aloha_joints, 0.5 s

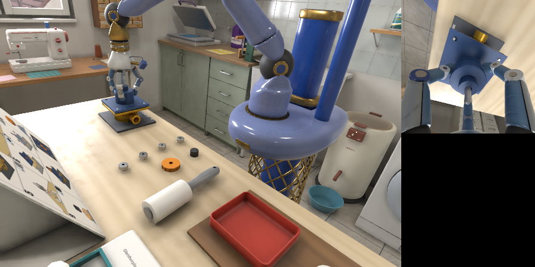R joints 42 35 0 86 0 59 -35, 449 -347 104, 0 0 -100, 99 -12 0, 57, tips 0 -36 146, 32 18 146, -32 19 146. Torso joints 558. Base. Camera 801 448 410, -60 -64 -48, -75 65 6
[0.729, 0.619, -0.001, 1.493, 0.006, 1.029, -0.616, 0.40, 0.000, -0.036, 0.146, 0.032, 0.018, 0.146, -0.032, 0.019, 0.146, 0.558, 0.000, 0.000, 0.000]

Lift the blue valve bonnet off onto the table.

[0.729, 0.610, -0.001, 1.484, 0.006, 1.047, -0.616, 0.30, 0.000, -0.010, 0.136, -0.002, 0.000, 0.129, 0.001, -0.001, 0.129, 0.558, 0.000, 0.000, 0.000]
